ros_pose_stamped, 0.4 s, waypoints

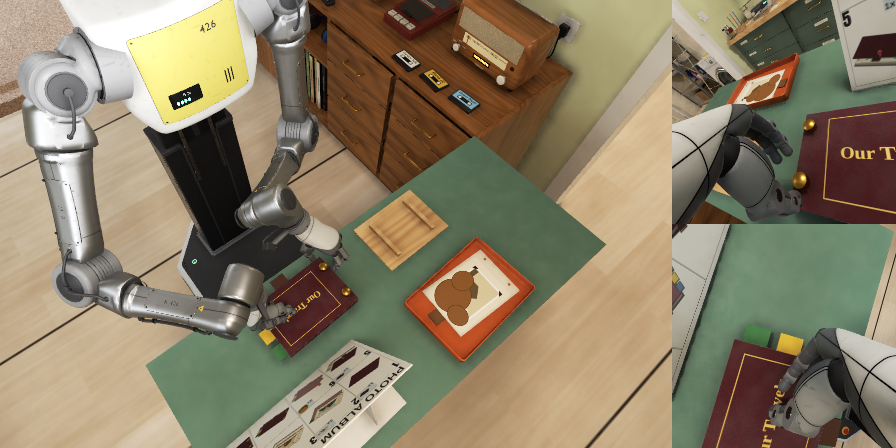R 520 -111 53, 22 67 -71, -22 -67 -71, 9, tips 16 32 134, 17 67 135, 7 47 81, -11 44 71. L 470 44 76, 0 0 -100, -79 -61 0, 42, tips 14 -22 134, 26 -80 135, 7 -80 135, -11 -43 71. Base. Camera 851 -241 1108, -38 32 -87, 63 78 1
right_pose: {position: {x: 0.5204, y: -0.1108, z: 0.0535}, orientation: {x: -0.913, y: 0.143, z: -0.060, w: 0.379}}
right_gripper: {position: 0.0087}
right_thumb: {thumb_x: 0.0156, thumb_y: 0.0322, thumb_z: 0.1339}
right_index: {index_x: 0.0166, index_y: 0.0673, index_z: 0.1349}
right_middle: {middle_x: 0.0070, middle_y: 0.0468, middle_z: 0.0805}
right_ring: {ring_x: -0.0107, ring_y: 0.0438, ring_z: 0.0710}
left_pose: {position: {x: 0.4698, y: 0.0438, z: 0.0763}, orientation: {x: 0.898, y: -0.440, z: -0.001, w: 0.000}}
left_gripper: {position: 0.0423}
left_thumb: {thumb_x: 0.0138, thumb_y: -0.0215, thumb_z: 0.1340}
left_index: {index_x: 0.0259, index_y: -0.0801, index_z: 0.1352}
left_middle: {middle_x: 0.0069, middle_y: -0.0799, middle_z: 0.1354}
left_ring: {ring_x: -0.0106, ring_y: -0.0432, ring_z: 0.0712}
base: {forward: 0.0000, left: 0.0000, turn_left: 0.000}

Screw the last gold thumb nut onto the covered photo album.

right_pose: {position: {x: 0.5201, y: -0.1118, z: 0.0491}, orientation: {x: -0.913, y: 0.144, z: -0.058, w: 0.378}}
right_gripper: {position: 0.0192}
right_thumb: {thumb_x: 0.0158, thumb_y: 0.0327, thumb_z: 0.1339}
right_index: {index_x: 0.0136, index_y: 0.0883, index_z: 0.1368}
right_middle: {middle_x: 0.0063, middle_y: 0.0469, middle_z: 0.0799}
right_ring: {ring_x: -0.0107, ring_y: 0.0438, ring_z: 0.0708}
left_pose: {position: {x: 0.4704, y: 0.0438, z: 0.0548}, orientation: {x: 0.898, y: -0.440, z: -0.002, w: 0.000}}
left_gripper: {position: 0.0421}
left_thumb: {thumb_x: 0.0137, thumb_y: -0.0217, thumb_z: 0.1340}
left_middle: {middle_x: 0.0069, middle_y: -0.0802, middle_z: 0.1354}
left_ring: {ring_x: -0.0106, ring_y: -0.0432, ring_z: 0.0713}
base: {forward: 0.0000, left: -0.0002, turn_left: 0.000}
